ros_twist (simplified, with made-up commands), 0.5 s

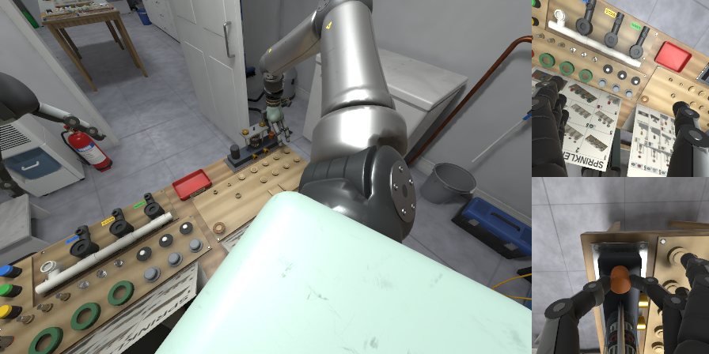R 446 -665 58, 0 0 -100, -96 28 0, 17, tips 0 -19 144, 23 78 145, 0 16 146, -23 78 145. L 556 -67 363, 0 0 -100, 0 -100 0, 126, tips 0 76 145, 23 -74 147, 0 -74 147, -23 -74 147. Camera 95 -66 620, 33 -52 -79, -84 -54 0

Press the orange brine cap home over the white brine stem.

right_twist: {linear: {x: 0.000, y: 0.000, z: -0.007}, angular: {x: 0.00, y: 0.00, z: 0.00}}
right_gripper: {position: 0.003}
right_thumb: {thumb_x: 0.000, thumb_y: 0.000, thumb_z: 0.000}
right_index: {index_x: 0.000, index_y: 0.000, index_z: 0.000}
right_middle: {middle_x: 0.000, middle_y: 0.000, middle_z: 0.000}
right_ring: {ring_x: 0.000, ring_y: 0.000, ring_z: 0.000}
left_twist: {linear: {x: -0.001, y: 0.001, z: 0.000}, angular: {x: 0.00, y: 0.00, z: 0.00}}
left_gripper: {position: 0.126}
left_thumb: {thumb_x: 0.000, thumb_y: 0.000, thumb_z: 0.000}
left_index: {index_x: 0.000, index_y: 0.000, index_z: 0.000}
left_middle: {middle_x: 0.000, middle_y: 0.000, middle_z: 0.000}
left_ring: {ring_x: 0.000, ring_y: 0.000, ring_z: 0.000}
